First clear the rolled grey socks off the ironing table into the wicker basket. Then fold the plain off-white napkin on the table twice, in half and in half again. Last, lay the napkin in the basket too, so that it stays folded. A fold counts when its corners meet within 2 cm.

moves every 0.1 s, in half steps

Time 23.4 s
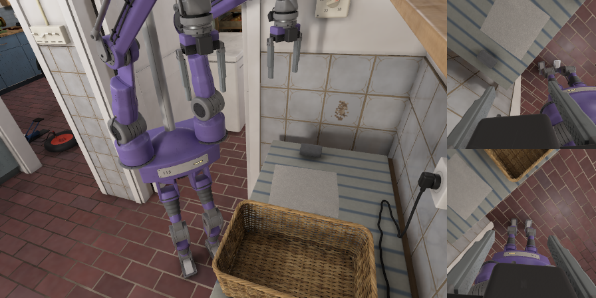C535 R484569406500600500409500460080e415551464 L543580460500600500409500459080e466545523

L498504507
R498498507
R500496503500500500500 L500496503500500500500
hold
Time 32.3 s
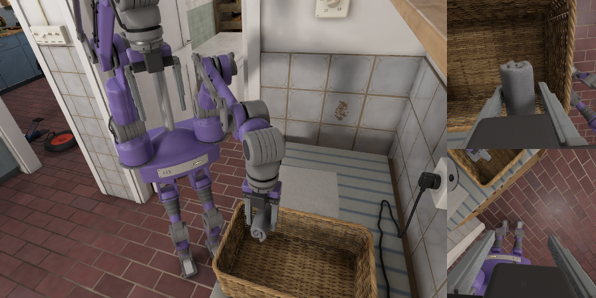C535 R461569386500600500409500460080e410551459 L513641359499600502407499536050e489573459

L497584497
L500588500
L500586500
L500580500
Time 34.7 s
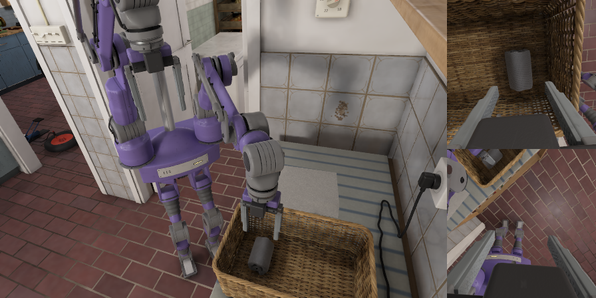C535 R461569386500600500409500460080e410551459 L514644361499600501408498538070e489573460

R511510504 L517438558499512498500
R523522509500500500496 L524460586499516498493
R544540518 L532480611500520500500
R563556526500498500491 L536494626500524500496
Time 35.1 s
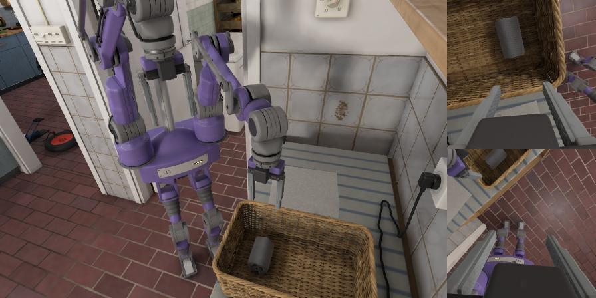C535 R468576389500600500409500459071e409550461 L519637381499600500413499550059e488560475

R581572532 L537500630500526500500
R590582537500498500496 L537500630500524500497
R594586539 L537506630500524500500
R596586538502500499496 L536514628502524499496
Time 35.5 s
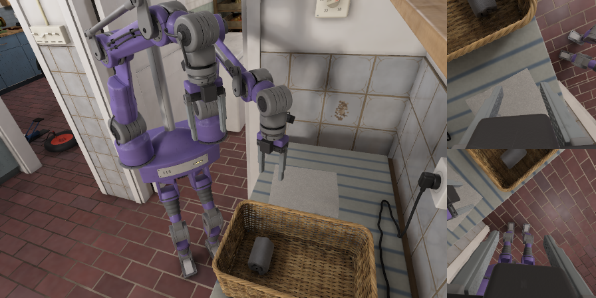C535 R487593396499600500409499458063e411550464 L527638409500600499424500565052e484549497

R596586538 L535530624502526499500
R596586538502498499495 L535544619502526499496
R596586538 L533556615500524500500
R595586536500498497496 L533564613500524500497
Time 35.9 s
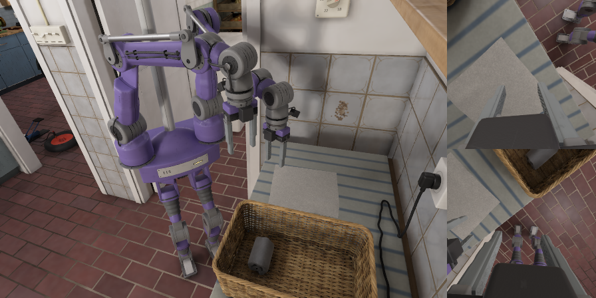C535 R508612404500600500409500458054e420553462 L535648434500600499437501578045e479546510

R590588534 L533570613502524499500
R585592534502498499496 L531570610502524499497
R571600527 L527562599502522499500
R554608518500500500495 L523552585502520499500
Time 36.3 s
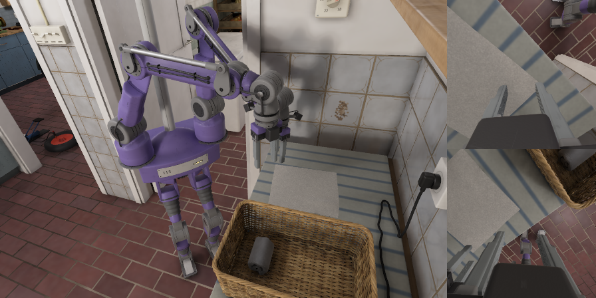C535 R524633411500600501410501457045e432559460 L541662457500600499452501588042e478545513

R533618509500500500500 L517536561502514499500
R518624503502498499497 L511524538502508499500
R509616498 L507512518502504499500
R506600495
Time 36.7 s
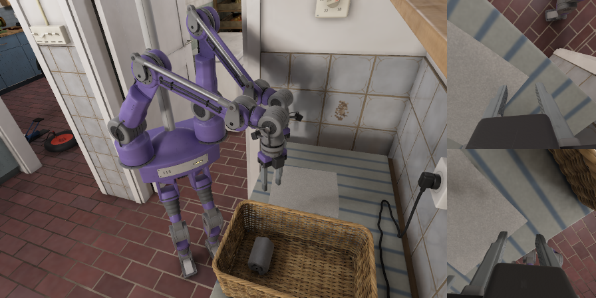C535 R528658411501600501410501456042e439565457 L543667464501600499457501590042e479545513

R506572498 L500500500
R503544500
R500520500
R500506500
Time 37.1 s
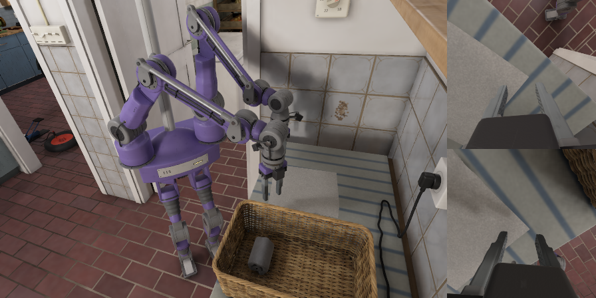C535 R529667411501600501410501456042e443568455 L543667464501600499457501590042e479545513

hold
hold
R500506500 L500506500
R498512501 L500512500
R497524500 L502524499
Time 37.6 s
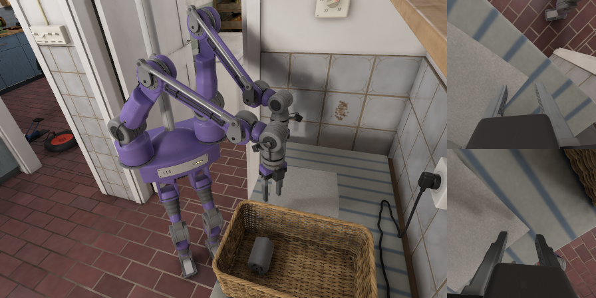C535 R529668411501600501410501456042e443569455 L543668464501600499457501590042e480546512

R499532498500498500500 L500532497
R499538498 L500538497
R497536500 L500536500
R497530500 L500530500
